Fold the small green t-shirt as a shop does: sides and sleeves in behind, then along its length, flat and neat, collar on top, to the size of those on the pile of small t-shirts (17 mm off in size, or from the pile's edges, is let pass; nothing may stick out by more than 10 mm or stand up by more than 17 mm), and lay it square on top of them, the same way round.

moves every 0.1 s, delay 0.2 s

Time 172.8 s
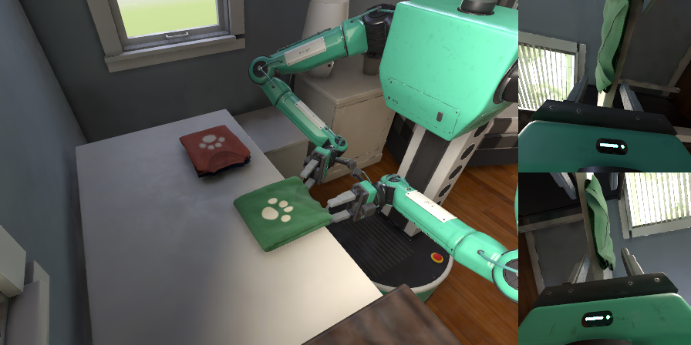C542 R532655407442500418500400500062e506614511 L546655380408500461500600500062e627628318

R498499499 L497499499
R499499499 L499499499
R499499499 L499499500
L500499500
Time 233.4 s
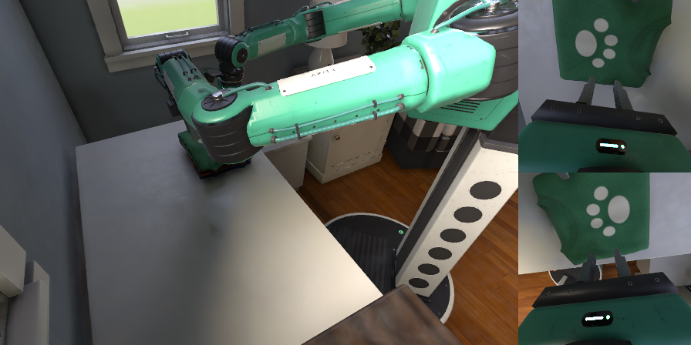C542 R478631454494600496452500588035e546577523 L450631436506600504548500412035e490567352

R513499497 L500498513
R514499495501500499500 L500499514
R516500495501500498500 L500500515
R516500494501500498497 L500501515
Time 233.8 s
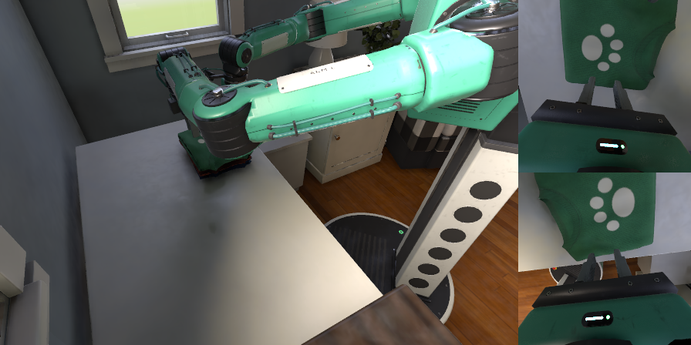C542 R483631453495600497452500588035e547577525 L449631441506600504548500412035e490567357

R516501495501500498497 L500501515
R516502495501500498500 L500502515
R514504496502500497500 L500503514
R513505497502500497500 L501504512
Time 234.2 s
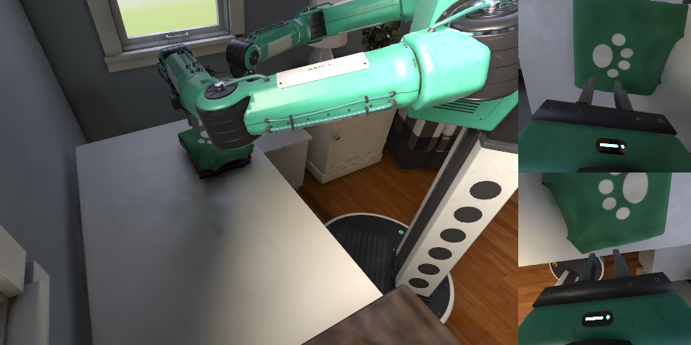C542 R489631450498600498452500588032e547578525 L449632448506600503548500412035e490568364

R511506497501500498500 L501505510500500500500
R510507497501500498500 L501506509
R508508497501500497500 L501507508
R507509498502500497500 L501507506
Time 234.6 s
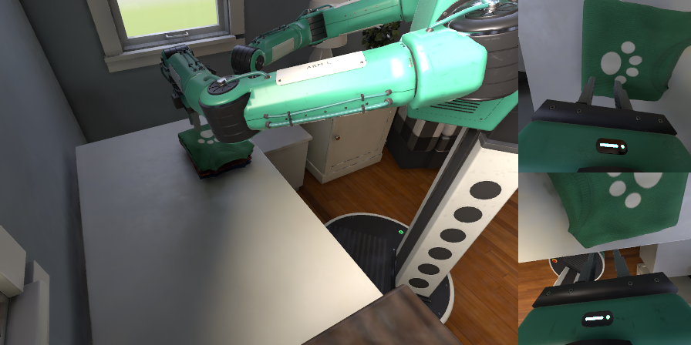C542 R493634449501600500452500588032e547580524 L449634452506600503548500412035e490568368

R506510499502500498500 L501508504e501501510
R505511499501500498500 L501509503
R503510500501500498500 L501508503
R502510500501500498497 L502508502
